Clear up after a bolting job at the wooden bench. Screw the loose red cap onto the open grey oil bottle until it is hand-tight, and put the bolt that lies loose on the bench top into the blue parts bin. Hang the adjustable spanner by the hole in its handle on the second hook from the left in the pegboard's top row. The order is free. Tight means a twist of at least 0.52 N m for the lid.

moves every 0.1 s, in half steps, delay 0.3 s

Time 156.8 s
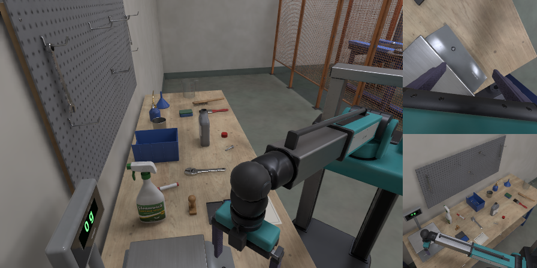C529 R521644338500600500578500437128e539579355

hold
R495502512500502500500
R487504529500504500500
R477508555500508500500
R466512580500512500500
R461516602500514500500
R462516612500514500500
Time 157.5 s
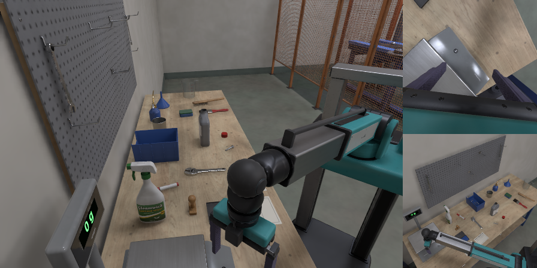C529 R519644343500600500576500435128e538579357

R464518618500516500500
R468518620500518500500
R472518622502518500500
R476518623502516500500
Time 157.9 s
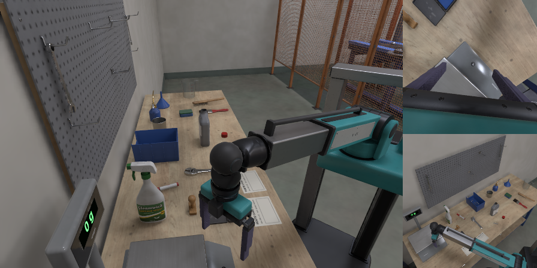C529 R511648365500600500569500428128e532582376

R482520623502516500500
R486520625502518500500
R492518625502518500500
R498518624500518500500
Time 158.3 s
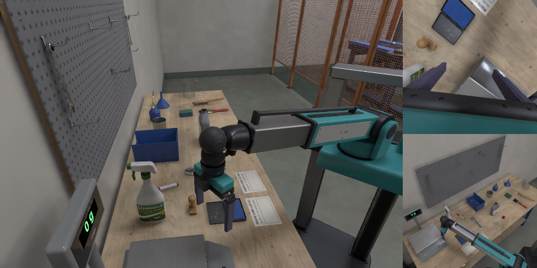C529 R505652391500600499559499419128e527586399

R502520624500518500500
R504520624502518500493
R506520624502518500500
R506522624502520500480
